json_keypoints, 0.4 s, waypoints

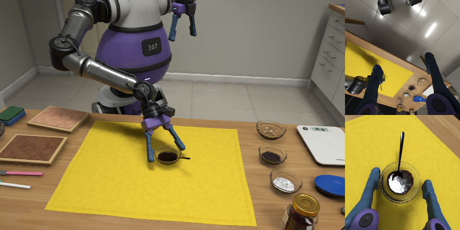R 705 -356 786, 66 -10 -74, -15 -99 0, 100. L 441 -58 1051, 0 0 -100, 0 100 0, 100. Camera 1231 -802 1356, -64 56 -53, 65 76 2
{"right": {"points": [625.9, -344.1, 875.1, 714.3, -296.9, 785.8, 695.9, -415.5, 785.6]}, "left": {"points": [441.4, -57.8, 1171.0, 441.4, 2.2, 1051.0, 441.5, -117.8, 1051.0]}}

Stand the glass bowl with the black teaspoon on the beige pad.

{"right": {"points": [629.3, -344.0, 870.2, 717.8, -296.9, 781.1, 699.4, -415.5, 780.9]}}
